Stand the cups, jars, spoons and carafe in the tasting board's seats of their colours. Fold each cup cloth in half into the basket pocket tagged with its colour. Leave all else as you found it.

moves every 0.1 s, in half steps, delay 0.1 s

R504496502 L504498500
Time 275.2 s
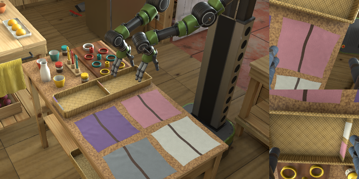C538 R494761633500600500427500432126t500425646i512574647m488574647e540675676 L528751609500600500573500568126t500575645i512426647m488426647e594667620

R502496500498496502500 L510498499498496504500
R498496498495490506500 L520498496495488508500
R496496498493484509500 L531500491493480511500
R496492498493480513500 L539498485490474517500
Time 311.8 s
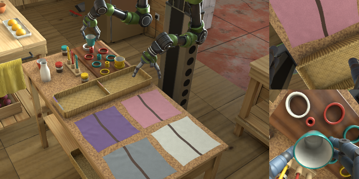C538 R440759718499600500600501491056t500460645i512534646m488534647e523739757 L528766625495600498400495492126t500575645i512426647m488426647e605732689

R588506484500484500500
R582510483500486500500
R578514483500488500500
R576518481498488498500
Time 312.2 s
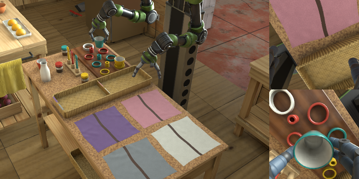C538 R454761715499600500600501500056t500460645i512534646m488534647e532737765 L528766625495600498400495492126t500575645i512426647m488426647e605732689

R574520477498490498500
R568524476498490498500
R562528477500492500500
R552530481500494500500
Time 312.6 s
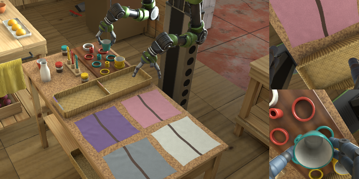C538 R465764711499600500600501506056t500460645i512533646m488534647e535735774 L528766625495600498400495492126t500575645i512426647m488426647e605732689

R542530484
R527528490
R519528494
R510528497
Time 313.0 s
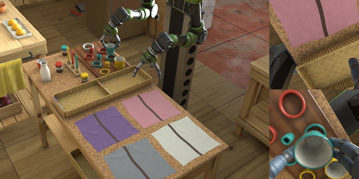C538 R471769709499600500600501508056t500460645i512533646m488534647e534733780 L528766625495600498400495492126t500575645i512426647m488426647e605732689

R508528499
R506524499
R506520499500498500500
R504514498
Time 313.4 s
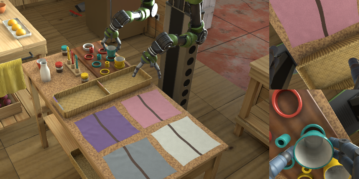C538 R472773708499600500600501508056t500460645i512533646m488534647e534733782 L528766625495600498400495492126t500575645i512426647m488426647e605732689

hold
R500502500
hold
hold
hold
